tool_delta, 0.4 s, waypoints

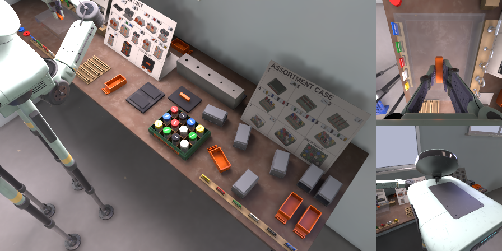R -680 998 1364, 0 100 0, 66 0 75, 16. Base. Camera 1143, 0 83 56, 100 0 0

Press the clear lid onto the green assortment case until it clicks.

R491500498500500500493 B500500500
